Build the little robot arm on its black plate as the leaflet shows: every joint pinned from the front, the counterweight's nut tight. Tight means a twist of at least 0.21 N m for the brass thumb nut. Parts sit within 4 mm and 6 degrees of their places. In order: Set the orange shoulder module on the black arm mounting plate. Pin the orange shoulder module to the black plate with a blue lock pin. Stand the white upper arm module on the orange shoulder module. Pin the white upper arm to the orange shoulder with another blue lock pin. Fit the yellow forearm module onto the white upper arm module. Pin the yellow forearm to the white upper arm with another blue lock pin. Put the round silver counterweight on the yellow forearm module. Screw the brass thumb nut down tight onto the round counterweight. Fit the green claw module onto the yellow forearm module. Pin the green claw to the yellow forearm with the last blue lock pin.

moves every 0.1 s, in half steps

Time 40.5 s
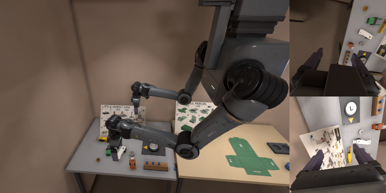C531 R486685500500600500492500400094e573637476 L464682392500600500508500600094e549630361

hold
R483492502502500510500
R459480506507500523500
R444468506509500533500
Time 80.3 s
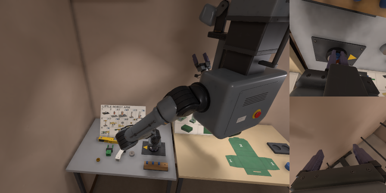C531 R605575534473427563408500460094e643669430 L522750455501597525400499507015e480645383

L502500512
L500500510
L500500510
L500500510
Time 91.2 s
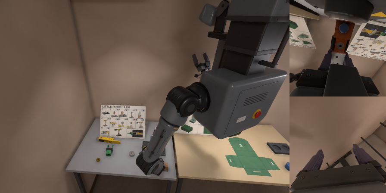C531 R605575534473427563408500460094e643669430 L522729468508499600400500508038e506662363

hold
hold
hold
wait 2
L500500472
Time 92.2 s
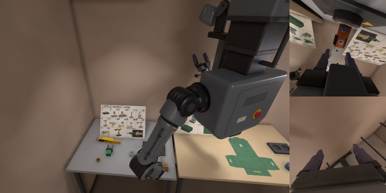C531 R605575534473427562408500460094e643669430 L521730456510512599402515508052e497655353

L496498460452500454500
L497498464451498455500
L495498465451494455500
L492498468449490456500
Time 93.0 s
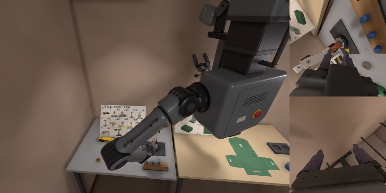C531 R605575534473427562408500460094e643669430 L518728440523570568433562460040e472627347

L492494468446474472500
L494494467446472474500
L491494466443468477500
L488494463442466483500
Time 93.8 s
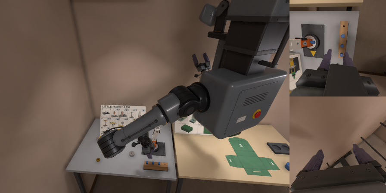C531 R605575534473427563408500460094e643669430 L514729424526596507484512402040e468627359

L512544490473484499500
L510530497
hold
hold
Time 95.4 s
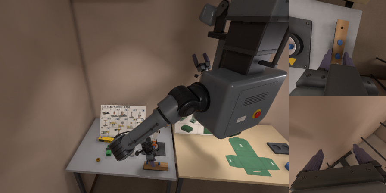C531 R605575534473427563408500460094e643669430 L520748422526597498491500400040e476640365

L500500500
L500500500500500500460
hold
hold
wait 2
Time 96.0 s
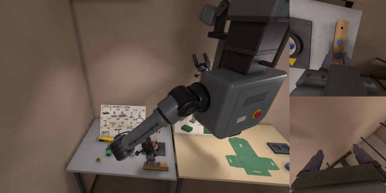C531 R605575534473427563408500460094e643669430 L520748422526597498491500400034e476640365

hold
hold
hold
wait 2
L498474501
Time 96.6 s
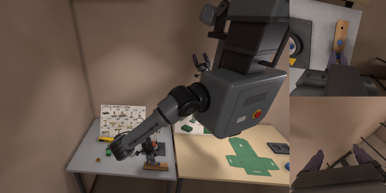C531 R605575534473427562408500460094e643669430 L520748422526597498491500400014e476640365

L498446501
L498430504507502499500
L503430510516506497500
L507456525533512494500
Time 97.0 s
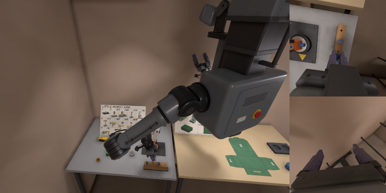C531 R605575534473427562408500460094e643669430 L520736422526597501490504401014e471633361

L508486535552518491500
L506500536562520494500
L503502536564520497500
L501502533565518501500
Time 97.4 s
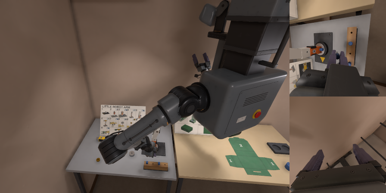C531 R605575534473427562409500460094e643669431 L521732431535586537476547415014e470626350

L501500530566514506500
L500500528566512508500
L501500527567510513500
L500500526565506517500
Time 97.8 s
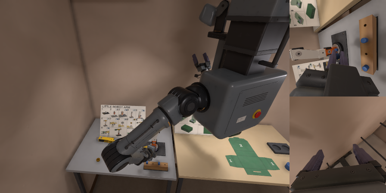C531 R605575534473427562408500460094e643669431 L522732437537560571466579450014e476631345

L501498527564504518500
L501498530564502518500
L501498530561498518500
L502498534545496515500
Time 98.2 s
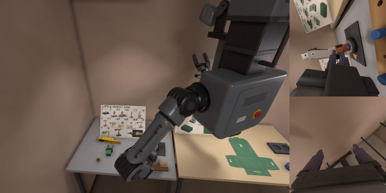C531 R605575534473427563408500460094e643669430 L522731444532525591454589492014e488645345

L503498536529496510500
L497498525515498506500
L499500508
hold
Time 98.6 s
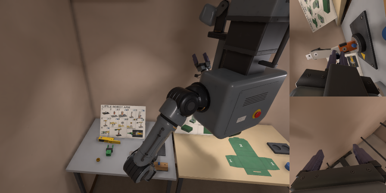C531 R605575534473427562408500460094e643669430 L522731449530514594450587503014e494651348

hold
hold
hold
hold
L501500502
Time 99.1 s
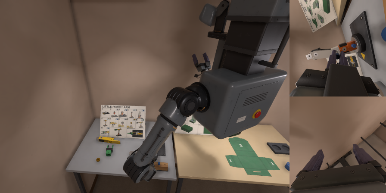C531 R605575534473427563408500460094e643669430 L522731449530514594450587503014e494651348

L502500506502500499500
L503500507
L503500510
L500500510
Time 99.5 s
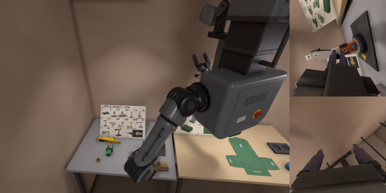C531 R605575534473427563408500460094e643669430 L523731450530513595451587504014e495651349

L499500511
L499500511
L502500512
L502500512
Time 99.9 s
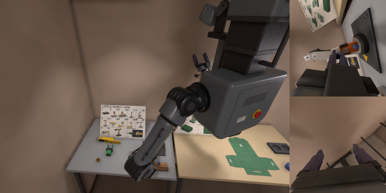C531 R605575534473427563408500460094e643669430 L523731453530513595451587504014e495652350

L500502510
L500500510
L502500512
L500500513
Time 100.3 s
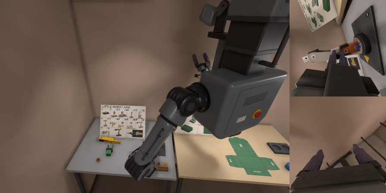C531 R605575534473427563408500460094e643669430 L523731456530513595451587504014e495653351

L500500513
L502500512
L502500512
L500500510
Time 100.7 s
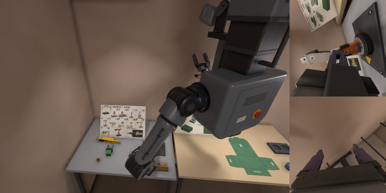C531 R605575534473427563408500460094e643669430 L523731458530513595451587504014e495653353

L500500510
L502500512
L500500513
L500500513
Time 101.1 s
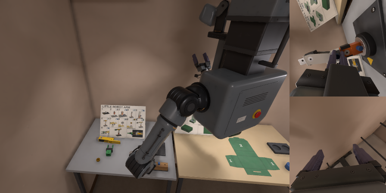C531 R605575534473427563408500460094e643669430 L524731461530513595451587504014e496654354

L501500507
L500500503500500500511
hold
hold
hold
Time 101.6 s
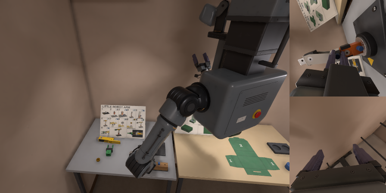C531 R605575534473427563408500460094e643669430 L524731461530513594451587504025e496654355

hold
L501500502
hold
hold
L494498477
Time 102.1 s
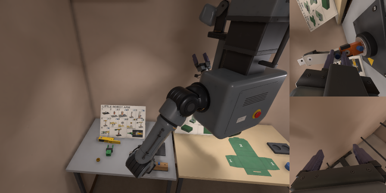C531 R605575534473427562408500460094e643669430 L524731461530513595451587504025e496654355

L482492453499500498527
L459486443489494486500
L437480454479486471500e462454459
L421476479471480461500
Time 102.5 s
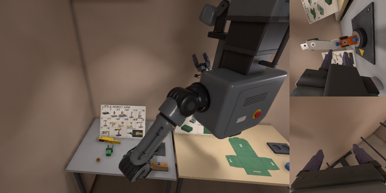C531 R605575534473427562408500460094e643669431 L513728450526520595464593490042e490647347

L417476503468476457500
L421478517468472454500
L428480520469468456500
L434482520471466454500
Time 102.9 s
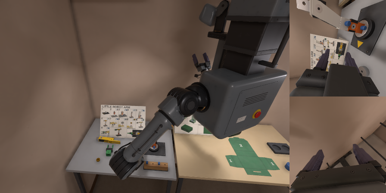C531 R605575534473427562408500460094e643669430 L496723454514537592503593463052e482637343

L437484520472464456500
L438484522473462457500
L440484521476460458500
L442484521477458459500
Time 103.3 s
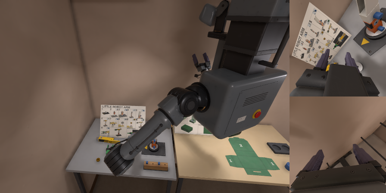C531 R605575534473427562408500460094e643669430 L482719459502552585545576453052e477632343

L445484521480456460500
L445484521481454461500
L445486518483452463500
L447486520484450464500
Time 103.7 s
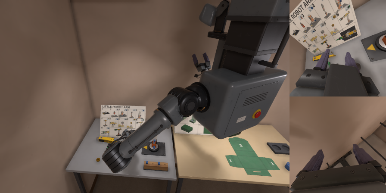C531 R605575534473427563408500460094e643669430 L471716463491563577575555463052e475631346

L447486520485448466500
L447486520486446467500
L447486520489446470500
L448484522490444472500
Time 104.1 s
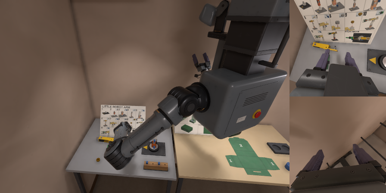C531 R605575534473427563408500460094e643669430 L458713468478575562596528500052e475634351

L448484522491442474500
L447484520494442477500
L445484521495440478500
L444482523496438483500
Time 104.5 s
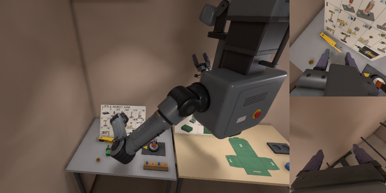C531 R605575534473427563408500460094e643669430 L445709473468583546590511543052e478642362

L443482525497438484500
L442482524500438487500
L438478525500438490500
L435476527501438492500
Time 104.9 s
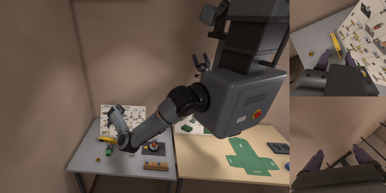C531 R605575534473427563408500460094e643669430 L434705478459586530565505576052e482647380

L431476530503438495500
L430476528504442499500
L433476526504450502500
L441476522504460502500
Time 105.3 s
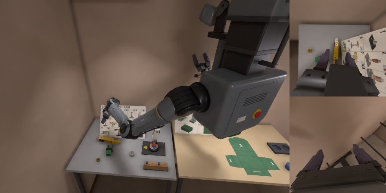C531 R605575534473427563408500460094e643669430 L419700485453587513527501596052e483644398

L453482518503472503500
L474490509501486502500
hold
L499500498
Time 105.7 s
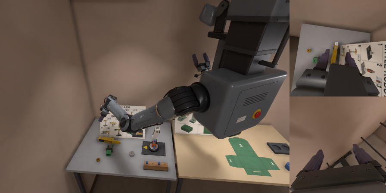C531 R605575534473427563408500460094e643669430 L413697487451587507514499599052e482640405

hold
hold
hold
R500502500 L500504500
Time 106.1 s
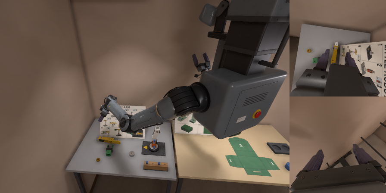C531 R605575534473427562408500460094e643669430 L413697487451587507514499599052e482640405

R500510500e500510500 L500512500e496506498
R500522500e498524501 L500522500e496518498
R500532500e498534501 L499530498e499532498
R500538500e500538500 L500538500e500538500
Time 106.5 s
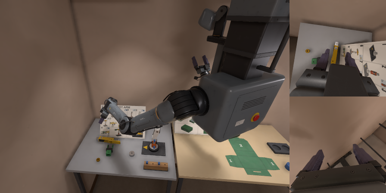C531 R605581534473427563408500460094e643674430 L413703487451587507514499599052e481643405

R500548500e503540495 L500548500e500540500
R500548500e503540495 L500548500e500540500
R500544500e500540497 L500544500e500540500
R500540500e500540500 L500540500e500540500
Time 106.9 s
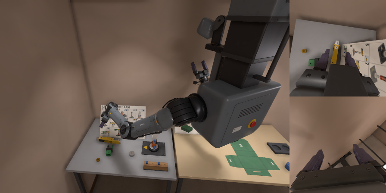C531 R605591534473427563408500460094e643683429 L413714487451587507514499599052e481652405

R500540500e500540500 L500540500e500540500
R500538500e498540501 L500538500e500540500
R500538500e498540501 L500540500e500540500
R500540500e500540500 L500540500e500540500
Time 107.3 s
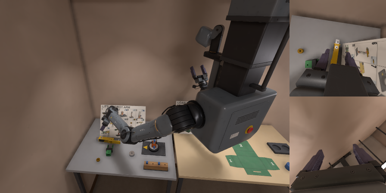C531 R605600534473427562408500460094e643692429 L413723487451587507514499599052e481661405

R500538500e501540502 L500538500e500540500
R500538500e501540502 L500538500e500540500
R500538500e500540500 L500540500e500540500
R500540500e500540500 L500540500e500540500
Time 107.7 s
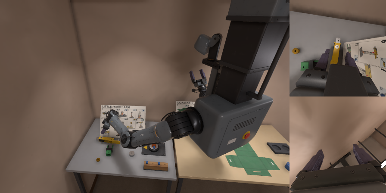C531 R605609534473427562408500460094e643701430 L413732487451587507514499599052e481670405

R500540500e500540500 L500540500e500540500
R500540500e500540500 L500538500e500540500
R500540500e500540500 L500540500e500540500
R500540500e500540500 L500540500e500540500
